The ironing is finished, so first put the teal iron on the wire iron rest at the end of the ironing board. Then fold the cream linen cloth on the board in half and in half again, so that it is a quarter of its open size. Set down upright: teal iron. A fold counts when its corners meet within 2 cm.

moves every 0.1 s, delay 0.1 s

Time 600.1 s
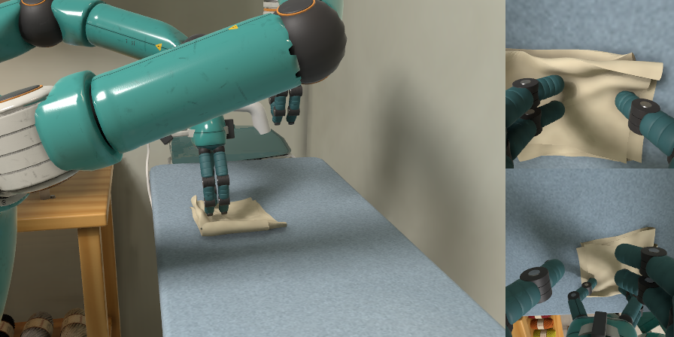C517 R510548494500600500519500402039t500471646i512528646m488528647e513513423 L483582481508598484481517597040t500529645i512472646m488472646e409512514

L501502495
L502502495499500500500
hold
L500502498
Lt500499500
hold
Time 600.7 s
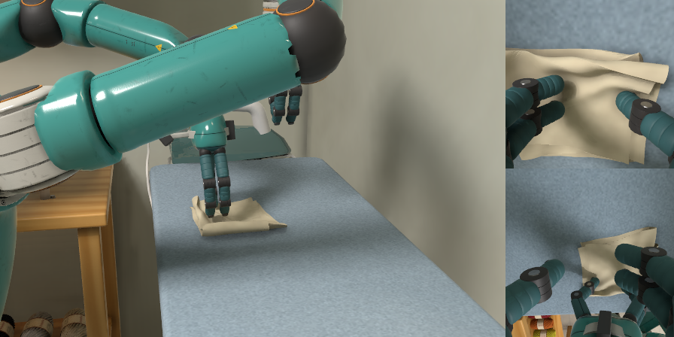C517 R510548494500600500519500402039t500471646i512528646m488528647e513513423 L483582480508598484481517597041t500530645i512472646m488472646e409512513

hold
L500493499t500499500
L500483499
L499474501500500500500
L496471504502500501500
L491465508504500502500
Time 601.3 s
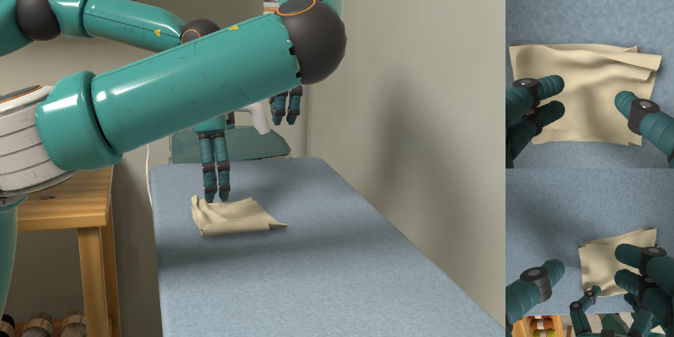C517 R510548494500600500519500402039t500471646i512528646m488528647e513513423 L483574480508598484481517597040t500529645i512472646m488472646e408509513

L486459510506500503500
L483456512508500504500
L483458512508500505500
L487466510506500504500
L491476507504501503500
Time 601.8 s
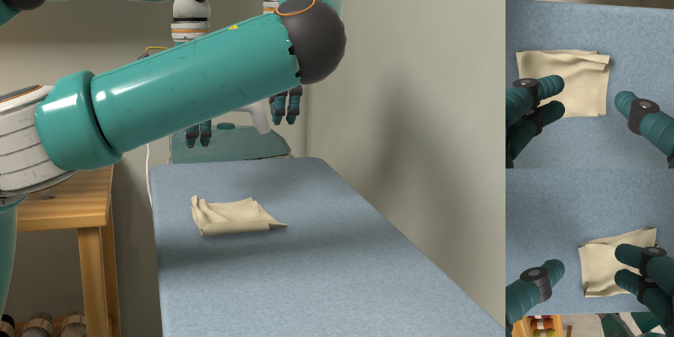C517 R510548494500600500519500402039t500471646i512528646m488528647e513513423 L475552486502600497480504598040t500529645i512472646m488472646e403497510

L495487504
L499496501501500501500
hold
hold
hold
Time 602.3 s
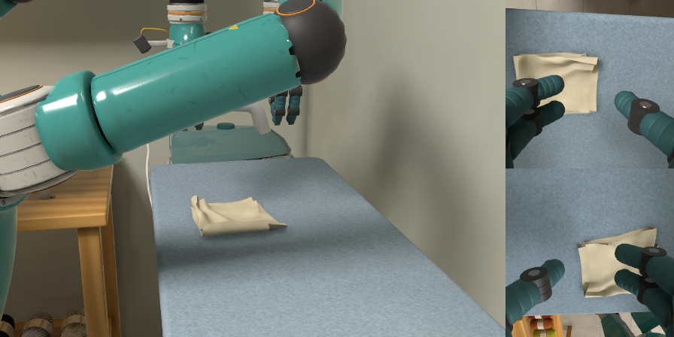C517 R510548494500600500519500402039t500471646i512528646m488528647e513513423 L473548487500600500481500598040t500529645i512472646m488472646e402494508

hold
hold
hold
hold
hold
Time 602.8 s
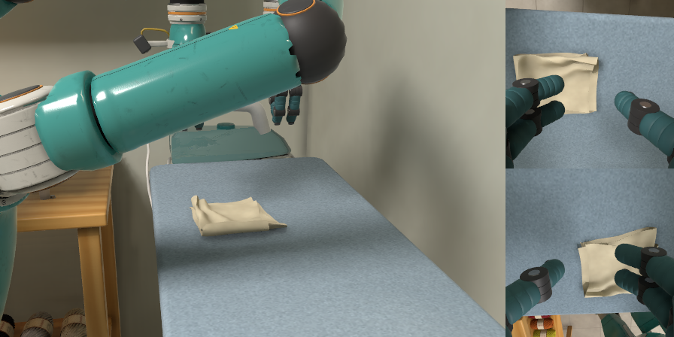C517 R510548494500600500519500402039t500471646i512528646m488528647e513513423 L473548487500600500481500598040t500529645i512472646m488472646e402494508

hold
hold
hold
hold
hold
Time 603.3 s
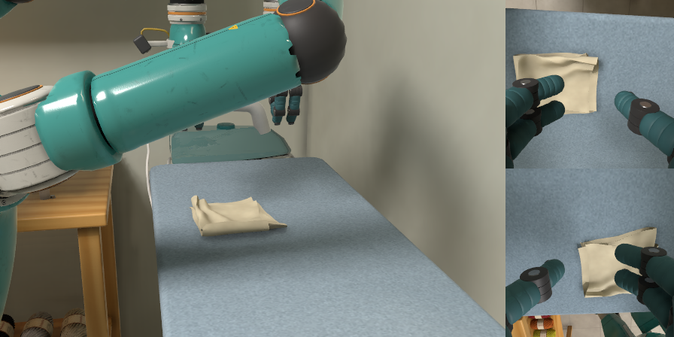C517 R510548494500600500519500402039t500471646i512528646m488528647e513513423 L473548487500600500481500598040t500529645i512472646m488472646e402494508

done
